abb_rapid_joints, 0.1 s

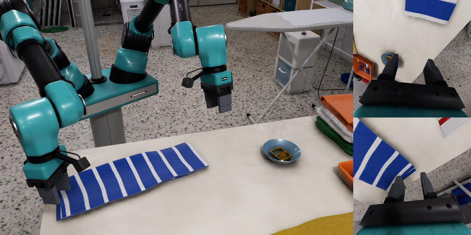R joints 7 46 68 -23 58 -42, 760 -433 965, 13 0 -99, 68 -72 9, 39. L joints -21 48 75 -28 51 -65, 773 61 1029, 27 -4 -96, -95 16 -27, 60. Camera 1377 -511 1513, -69 48 -54, 58 81 -2
T_ROB_R: MoveAbsJ [7.5,45.8,67.9,-22.5,57.6,-41.7], vmax, fine, tool0;
T_ROB_R: g_MoveTo 38.6;
T_ROB_L: MoveAbsJ [-20.9,48.4,74.7,-28.2,51.3,-64.9], vmax, fine, tool0;
T_ROB_L: g_MoveTo 60.0;

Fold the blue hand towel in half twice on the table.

T_ROB_R: MoveAbsJ [8.0,46.0,66.8,-20.2,59.8,-34.8], vmax, fine, tool0;
T_ROB_L: MoveAbsJ [-19.4,43.7,81.1,-28.4,50.1,-65.5], vmax, fine, tool0;
T_ROB_L: g_MoveTo 65.0;
